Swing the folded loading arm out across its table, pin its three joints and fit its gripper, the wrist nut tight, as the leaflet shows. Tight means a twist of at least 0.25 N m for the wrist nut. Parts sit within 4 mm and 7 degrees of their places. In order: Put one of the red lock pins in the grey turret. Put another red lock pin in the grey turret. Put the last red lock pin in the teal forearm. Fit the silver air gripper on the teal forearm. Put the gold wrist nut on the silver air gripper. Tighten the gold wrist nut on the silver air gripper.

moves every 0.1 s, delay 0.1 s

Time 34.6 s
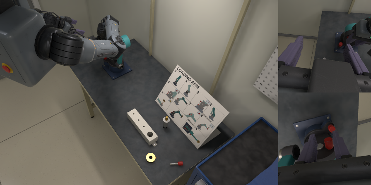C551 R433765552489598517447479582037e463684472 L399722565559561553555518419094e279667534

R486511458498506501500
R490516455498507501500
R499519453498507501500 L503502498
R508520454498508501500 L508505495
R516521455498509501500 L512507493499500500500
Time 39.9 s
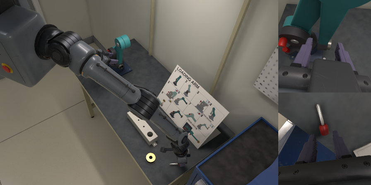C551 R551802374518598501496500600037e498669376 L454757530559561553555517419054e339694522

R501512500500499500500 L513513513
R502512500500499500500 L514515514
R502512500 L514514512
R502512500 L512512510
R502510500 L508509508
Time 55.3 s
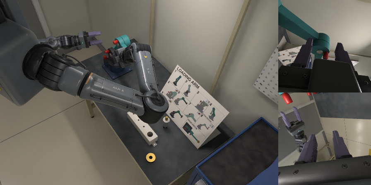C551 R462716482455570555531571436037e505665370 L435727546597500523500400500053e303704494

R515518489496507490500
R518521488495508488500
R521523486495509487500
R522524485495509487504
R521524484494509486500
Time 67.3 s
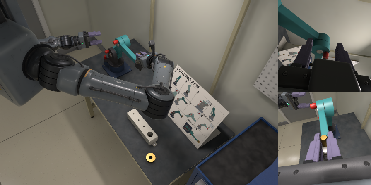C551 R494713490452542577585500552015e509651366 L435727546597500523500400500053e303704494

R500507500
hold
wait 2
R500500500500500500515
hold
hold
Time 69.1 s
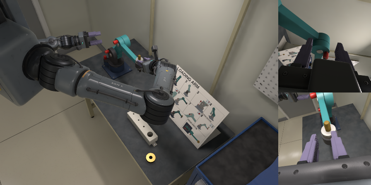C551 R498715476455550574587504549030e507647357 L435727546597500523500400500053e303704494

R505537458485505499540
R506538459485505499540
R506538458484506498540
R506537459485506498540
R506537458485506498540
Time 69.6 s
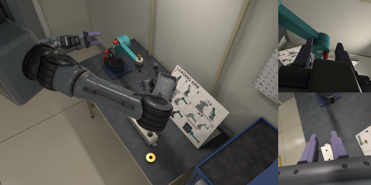C551 R501735454463570561591515538030e505644350 L435727546597500523500400500053e303704494

R506538458485507497540
R507537459486507497539
R506536458486507497500
R506536457486508496500
R506536458486508496500
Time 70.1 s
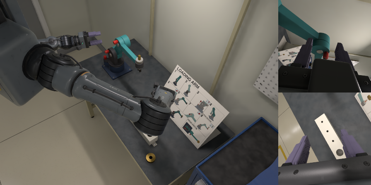C551 R504755431473586543596520521070e503645347 L435727546597500523500400500053e303704494

R506537458486508495500
R507536458487508495500
R506535457487509495500
R506535458487509494500e502509508
R506535458488508494500e502511509
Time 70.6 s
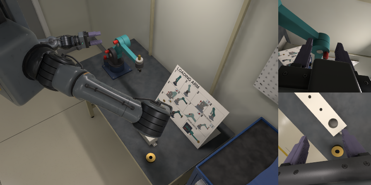C551 R507775407486596523599514500075e503648347 L435727546597500523500400500053e303704494

R508534460488508494500
R505535461489508494500
R504534470491507495500
R503530478494504496500
R502524488497502497500
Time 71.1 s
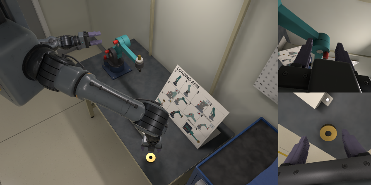C551 R509795386498600503599503483075e503657353 L435727546597500523500400500053e303704494

R501517494
hold
R500501500499500500500
hold
hold
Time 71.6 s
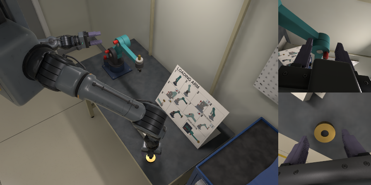C551 R510802383500600500598500482075e502662356 L435727546597500523500400500053e303704494

R500506499
R500512498
R499517499
R500518500
R500515500
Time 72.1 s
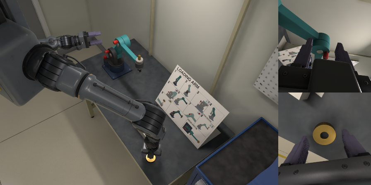C551 R510807382500600500598500482075e502666358 L435727546597500523500400500053e303704494

R500511499
hold
R500501500
hold
R500500500500500500460
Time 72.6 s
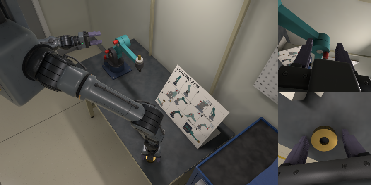C551 R510812382500600500598500482075e501670361 L435727546597500523500400500053e303704494

R500500500500500500460
R500500500500500500460
R500500500500500500460
R500500500500500500460
R500500500500500500490
R500500500500500500490
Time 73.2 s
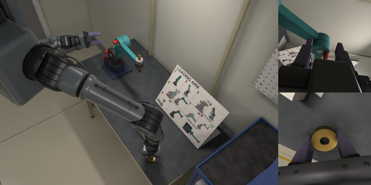C551 R510812382500600500598500482053e501670361 L435727546597500523500400500053e303704494

R500500500500500500490
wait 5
R500499500 L500499500
R500495500e500495500 L500495500e500494500
R500489500e500488501 L500489500e500488500
R501483500e500483500 L500483500e500482500
R501478501e500478498 L500479500e500480500
R500473500e502474497 L500475500e499479500
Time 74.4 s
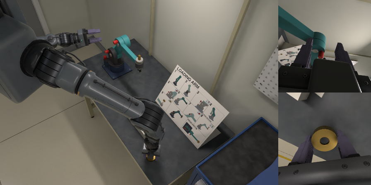C551 R510806382500600500598500482053e501666361 L435720546597500523500400500053e303700495

R500476500e501476498 L500477500e499480500
R501480499e500479499 L500480500e500480500
R500481500e500480500 L500480500e500480500
R500479500e500479500 L500480500e500480500
R500478500e500478499 L501479500e500479500
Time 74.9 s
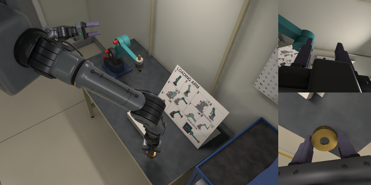C551 R510794382500600500598500482053e501654360 L435708546597500523500400500053e302689495

R500479500e500479500 L501479500e500479500
R500479500e500479500 L500479500e500479500
R500479501e500479500 L500479500e500479500
R500479500e500479500 L500480500e500479500
R500479500e500479500 L500480500e500479500
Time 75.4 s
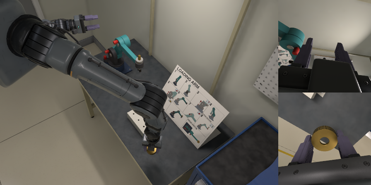C551 R510782382500600500598500482053e501642360 L435697546597500523500400500053e302677495

R500479500e500479500 L500479500e500479500
R500480500e500479500 L500480500e500479500
R500480500e500479500 L500480500e500480500
R500480500e500479500 L500480500e500480500
R501482500e499482501 L500483500e501480499
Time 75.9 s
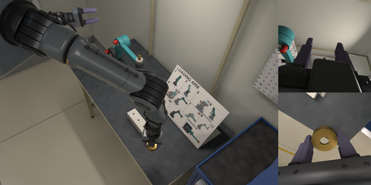C551 R510771382500600500598500482053e501631360 L435685546597500523500400500053e302665495

R501488500e498487503 L500488500e502483499
R500494500e499494502 Le501491499
R499498500e500498500 L500499500
Re501499499
hold
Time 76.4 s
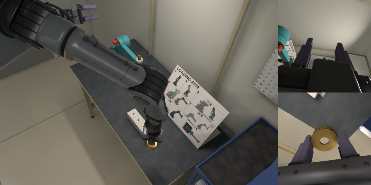C551 R510767382500600499598500482053e500625361 L435681546597500523500400500053e303659494

hold
R498492510500497500500
R497484521500493500500
R497478531500489500500
R495474535500487500500
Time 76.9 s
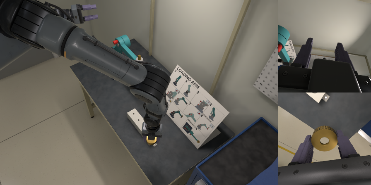C551 R509762388500600500599500489053e502623361 L435681546597500523500400500053e303659494

R493472539500486500500
R494471540500486501500
R494471541500486501500
R494471541500485500500
R493471542500485500500
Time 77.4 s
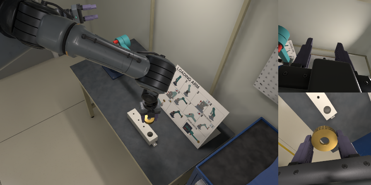C551 R506747410500600500599500516053e505617365 L435681546597500523500400500053e303659494

R493471542500486500500
R493471542500485500500
R494471542500485500500
R494471543500485500500e504493528
R493471543500485500500
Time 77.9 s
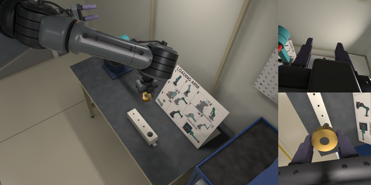C551 R503731433500600500590500543053e508614375 L435681546597500523500400500053e303659494

R493472544500485500500
R493473543499484500500
R493474544499484500500
R493475544500485500500
R493476545500485500500
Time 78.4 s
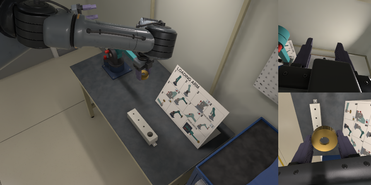C551 R499716457500600500573500568053e509610392 L435681546597500523500400500053e303659494

R493478546500484500500
R493484546500484500500
R493490543500485500500
R494495537500487500500
R495499529501489500500
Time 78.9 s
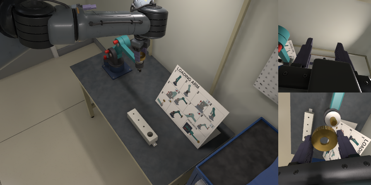C551 R496707482500600500551500586053e504607414 L435681546597500523500400500053e303659494

R497501516501494500500
R500500505
R501499500500500500500
hold
R500500500
R500503500
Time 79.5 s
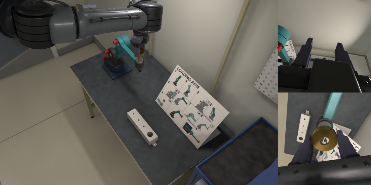C551 R495707488500600500544500590053e501607421 L435681546597500523500400500053e303659494

R500507500
R500510500500500499500
R500512501
R500512501
R500510500
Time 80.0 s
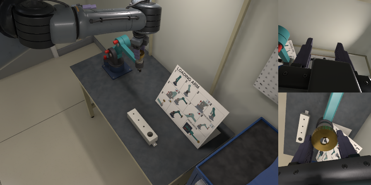C551 R495712488501600500544500590053e500610422 L435681546597500523500400500053e303659494

R501510500
R501511500501500500500
R500511500
R500510500
R500508501
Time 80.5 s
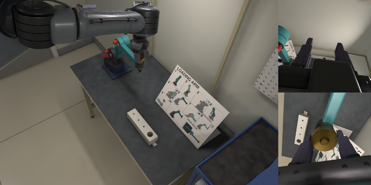C551 R495718488501600501544499590053e498613423 L435681546597500523500400500053e303659494

R500506500
hold
R501500500
hold
hold
R500500500500522500500
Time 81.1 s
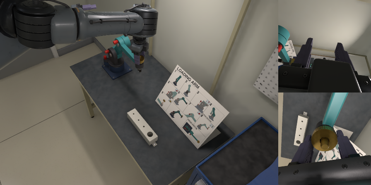C551 R495721488500600501544499590053e497614424 L435681546597500523500400500053e303659494

R500500500500545500500
R500500500500552500500
R500500500500552500500
R501500500500552500500
R501500500500552499500
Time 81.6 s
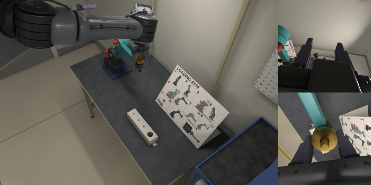C551 R495721488500600500596500529053e497619422 L435681546597500523500400500053e303659494

R501499500500553499500
R501499501500553499500
R501499501500552499500
R501499501500552499500
R501499501500552499500
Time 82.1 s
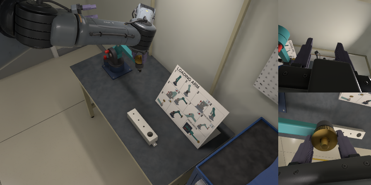C551 R494721488500600500576500435053e495625420 L435681546597500523500400500053e303659494

R501499501499553499500
R502499500499553500500
R502499500500552500500
R502499500500552500500
R502499500500553500500
